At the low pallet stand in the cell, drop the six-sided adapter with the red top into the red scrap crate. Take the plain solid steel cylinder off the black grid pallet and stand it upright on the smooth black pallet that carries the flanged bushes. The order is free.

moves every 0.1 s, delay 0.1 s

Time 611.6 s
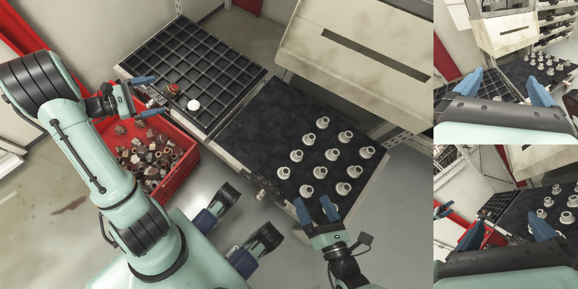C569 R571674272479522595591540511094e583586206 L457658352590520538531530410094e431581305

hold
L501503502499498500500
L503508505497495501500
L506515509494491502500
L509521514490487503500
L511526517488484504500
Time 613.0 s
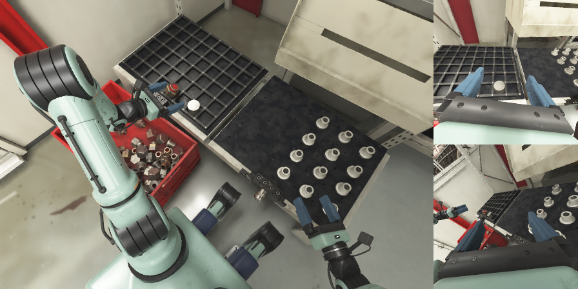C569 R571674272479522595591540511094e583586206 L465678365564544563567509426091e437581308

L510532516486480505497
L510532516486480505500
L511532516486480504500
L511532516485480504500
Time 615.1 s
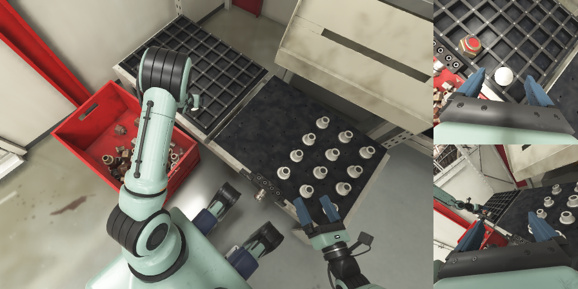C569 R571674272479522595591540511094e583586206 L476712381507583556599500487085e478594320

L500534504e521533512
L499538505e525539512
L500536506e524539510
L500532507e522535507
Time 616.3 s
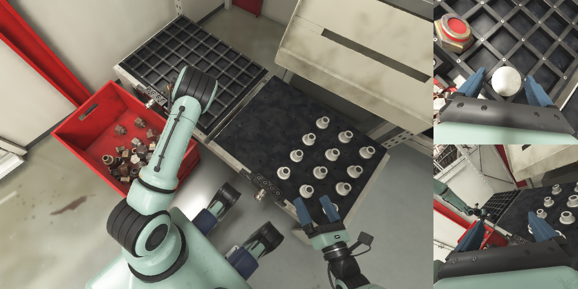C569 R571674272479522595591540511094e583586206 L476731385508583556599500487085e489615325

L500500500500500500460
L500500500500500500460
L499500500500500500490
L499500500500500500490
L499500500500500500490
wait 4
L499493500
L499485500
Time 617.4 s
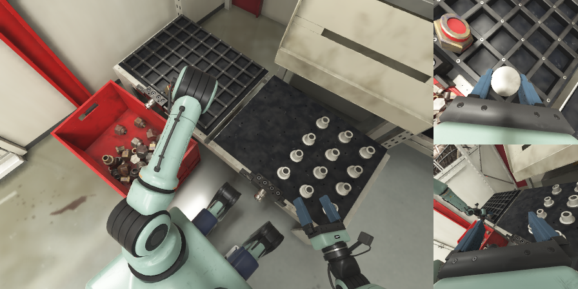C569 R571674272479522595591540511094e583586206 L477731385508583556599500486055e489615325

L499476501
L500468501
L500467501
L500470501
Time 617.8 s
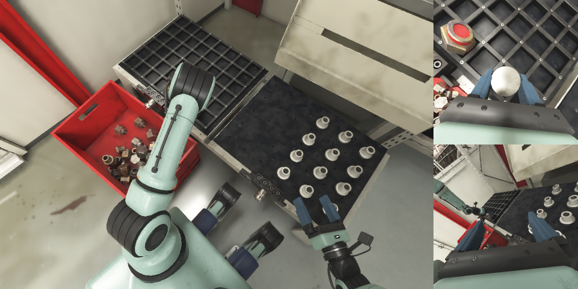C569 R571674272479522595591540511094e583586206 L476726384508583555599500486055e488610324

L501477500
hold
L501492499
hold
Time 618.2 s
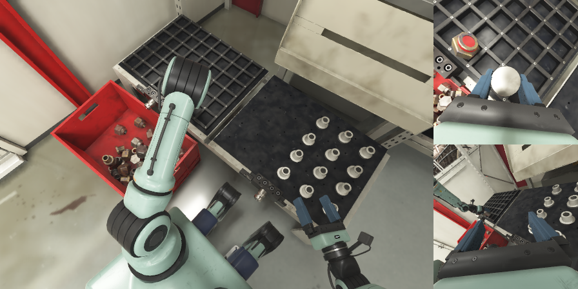C569 R571674272479522595591540511094e583586206 L476719385507583556599500487055e486603322

hold
L500497500
hold
L501497499
L509497493501502500500
L520497485501505500500e516498492
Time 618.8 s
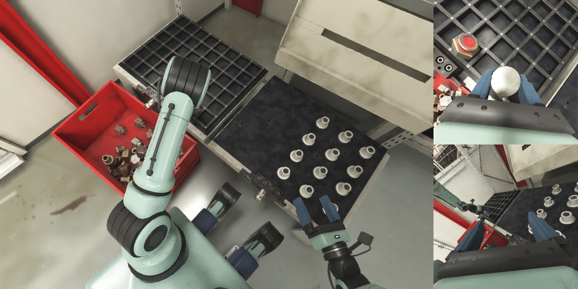C569 R571674272479522595591540511094e583586206 L477719384508583556599500487055e486603322

L535497474500510500500e529497485
L547497465500513500500e535496480
L557498458500516500500e541497475
L561498454500517500500e544497470
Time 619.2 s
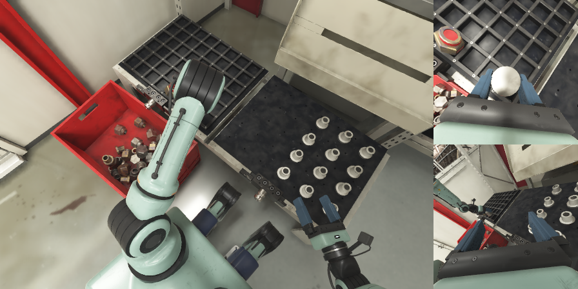C569 R571674272479522595591540511094e583586206 L487718377513583555597500476055e493602318

L563498453501518500500
L563498452500518500500e546501462
L564500452501518500500e542502462
L562504453500517500500e543507459
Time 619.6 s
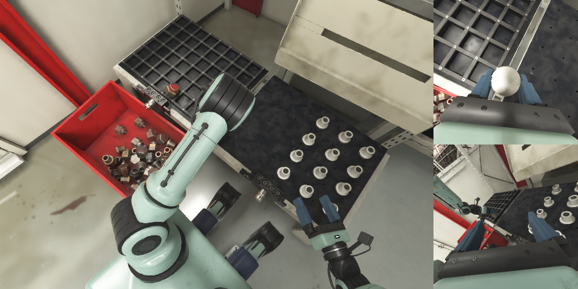C569 R571674272479522595591540511094e583586206 L507719362524583551591500458055e507601308

L554513458500515500500e541517463
L543523466500512500500
L527527478500508500500
L515526488
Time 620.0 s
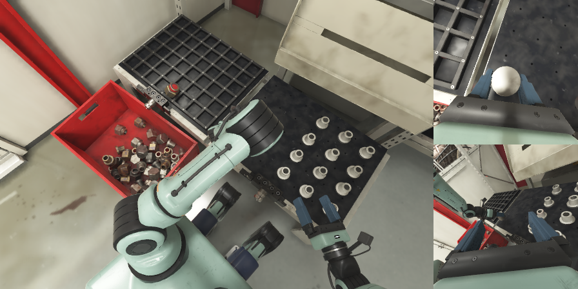C569 R571674272479522595591540511094e583586206 L523724349531583547583500444055e520605297

L505520495
L501514498
L500507499
hold
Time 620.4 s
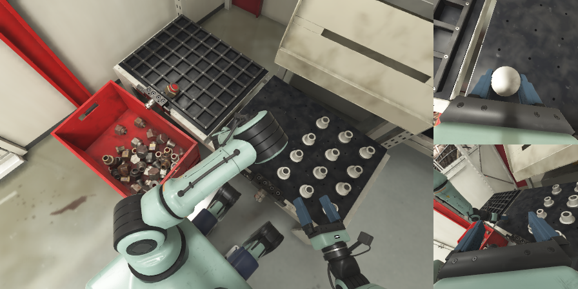C569 R571674272479522595591540511094e583586206 L526731347533583546582500442055e525614295

L500500499
hold
hold
L500502500500500500525
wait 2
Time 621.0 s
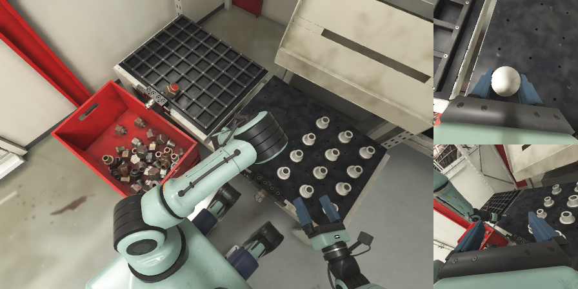C569 R571674272479522595591540511094e583586206 L526731347533583546582500442066e525614295

hold
L500494500
L500484500
L499468501501500501500
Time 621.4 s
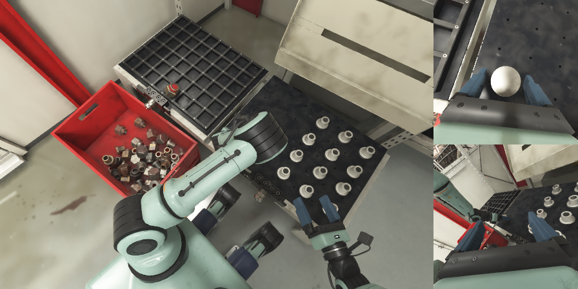C569 R571674272479522595591540511094e583586207 L526732347532583546582500442080e525615295

L497453502502501504500e493457481
L488447510503502507500e489454481
L474452521503502509500e484460491
L459466532504502510497e479474508
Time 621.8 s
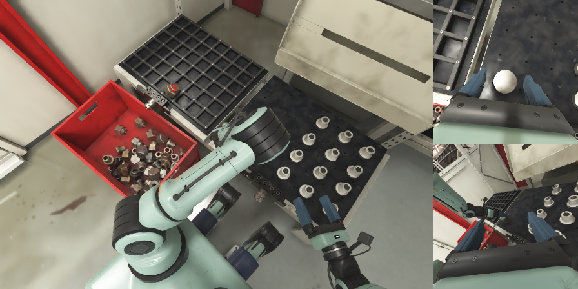C569 R571674272479522595591540511094e583586206 L525719348531583547581504441080e523603291

L449481541504502510500e478489522
L444491545504502510500
L443496547504502510500
L442498547504502510500
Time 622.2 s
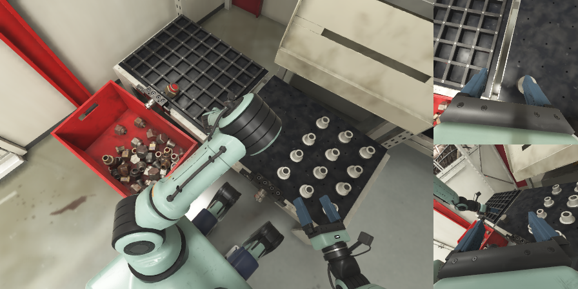C569 R571674272479522595591540511094e583586206 L511710359523584550578515440077e516597296

L442498547504502510500
L442499546504502510497
L442498547504502509500
L442498547504502509500
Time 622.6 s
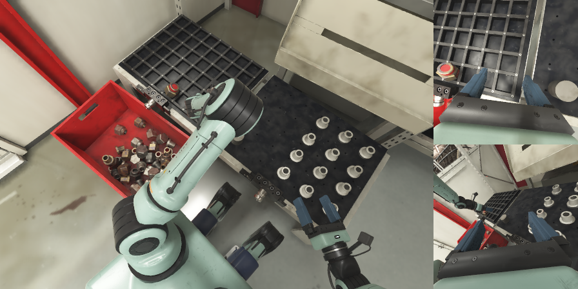C569 R571674272479522595591540511094e583586206 L493710374515583553575526439077e509601306

L442498547504502509500
L443498546504502510497e477522527
L445499544503502509500e478524525
L452499539503502508500e478521522
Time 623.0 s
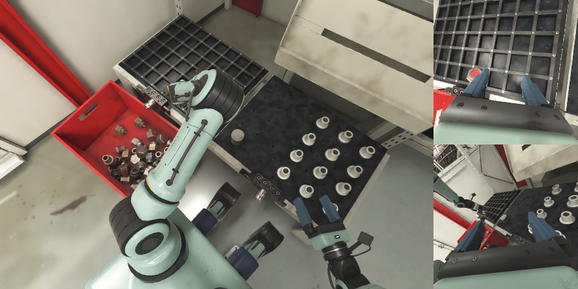C569 R571674272479522595591540511094e583586206 L475709389508582556570535438071e501606316

L461498532503502507500e481516517
L473499521e486512512
L485499512e494506505
hold
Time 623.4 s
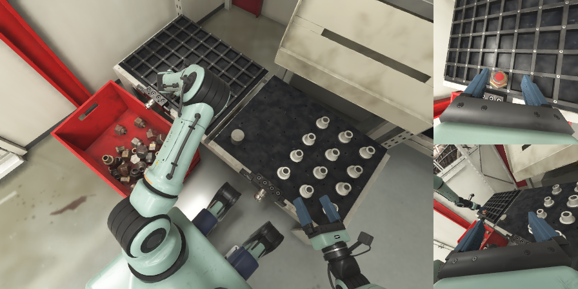C569 R571674272479522595591540511094e583586206 L462709400502581559566543438071e495612322

hold
hold
hold
L497509503
L494519506
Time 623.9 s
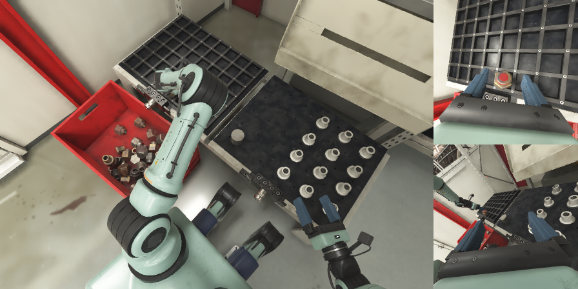C569 R571674272479522595591540511094e583586206 L460709402502581559565544438071e494613322

L491528509500499500500
L490531510
L491528510
L492526509
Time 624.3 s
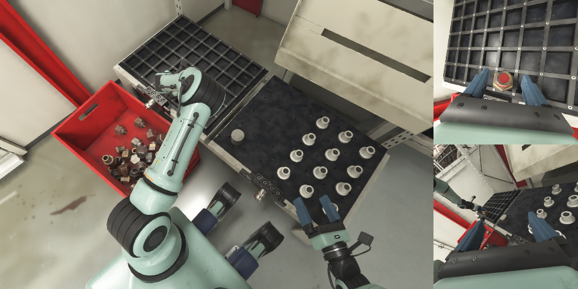C569 R571674272479522595591540511094e583586206 L458716404502581559566544439071e493620325

L493522507
L494517506
L497511504500500499500
hold
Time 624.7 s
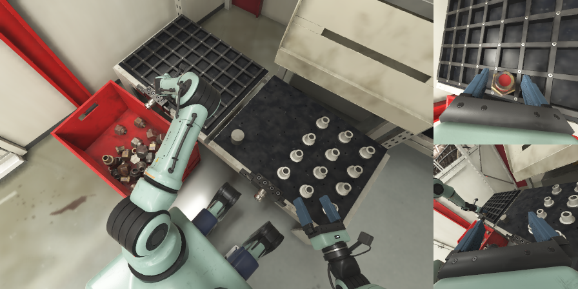C569 R571674272479522595591540511094e583586206 L456723407501581559566544439071e490627328

hold
hold
hold
L499500500500500500460
L500500500500500500460
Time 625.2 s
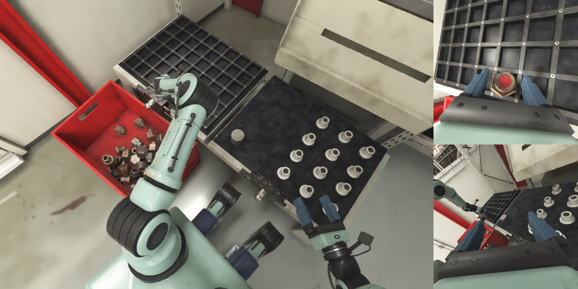C569 R571674272479522595591540511094e583586206 L455725407502581559566543439071e489628328

L500500500500500500460
L499501499500500500490
L499500499500500500490
L499500499500500501490
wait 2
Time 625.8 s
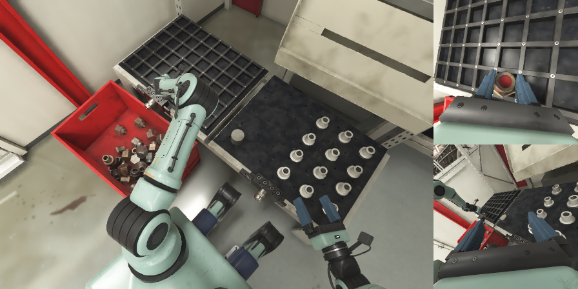C569 R571674272479522595591540511094e583586206 L455725407502581559566543439043e489628328

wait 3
L499491500
L499481500e503486497
L499468500
L500456501
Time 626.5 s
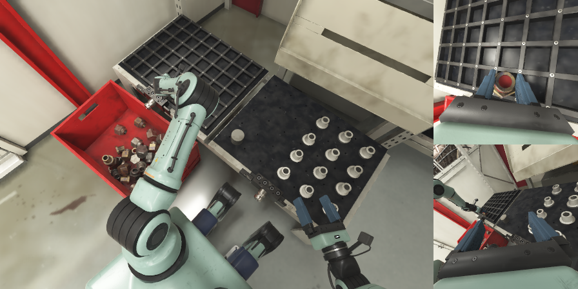C569 R571674272479523595591540511094e583586206 L455723406502581558566543439043e490627328

L501453500
L500458500
L500470500
L500483500
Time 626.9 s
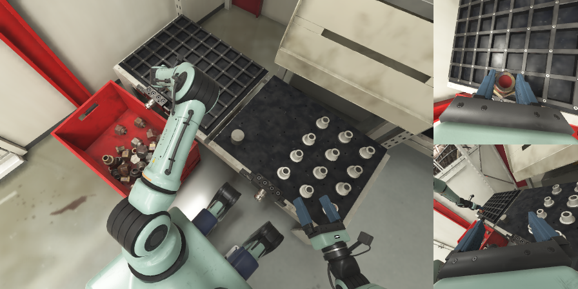C569 R571674272479522595591540511094e583586206 L455710407502581559566543439043e490617326

hold
hold
hold
hold
L495495490500499499500
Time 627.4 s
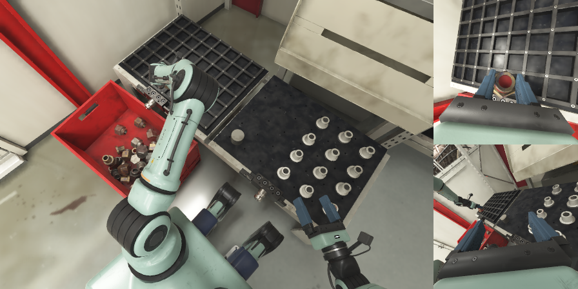C569 R571674272479522595591540511094e583586206 L455708407502581559566543439043e489614325

L489493479500497498500e501491497
L480490463499495497500
L473488451499493495500
L468489441498492494500
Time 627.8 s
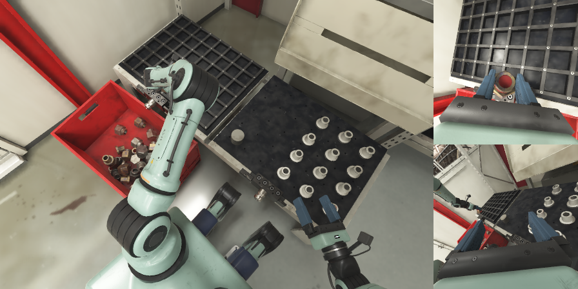C569 R571674272479522595591540511094e583586206 L452706400502581558569541441043e490611324

L465491436497490493500
L464499433497489492500e485484498
L464507433497488491500e483494503
L466520436496488490500e481512511
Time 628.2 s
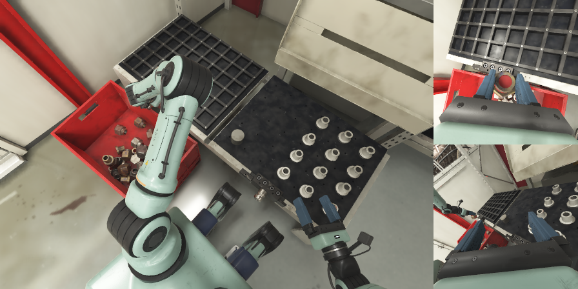C569 R571674272479522595591540511094e583586206 L441704381503583556578533447043e486603322

L469532441496487489500
L475546450496487489500
L479557459496486490500
L485565471496487490500
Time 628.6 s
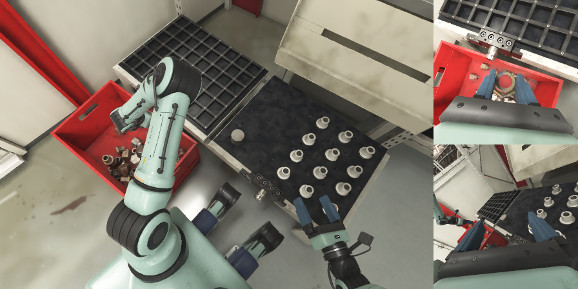C569 R571674272479522595591540511094e583586206 L431715363506584553588521457043e480609327

L490570480496488491500e481563516
L494572488497489491500e482568511
L498573493497490492500
L499571496497491493500
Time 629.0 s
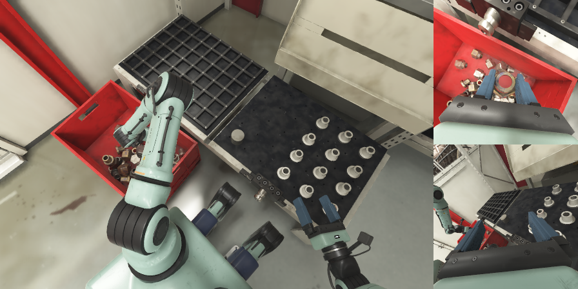C569 R571674272479522595591540511094e583586206 L428738357508586551594510469043e473629333

L500565497497492494500
L500553498497493495500
L501539499498495496500
L501522499
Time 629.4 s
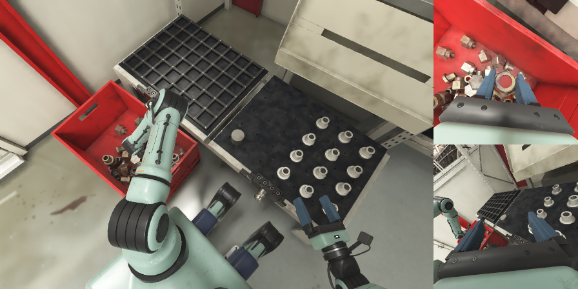C569 R571674272479522595591540511094e583587206 L428759356510587549597502477043e468647333

hold
L500501499
hold
hold
L500500500500500499532
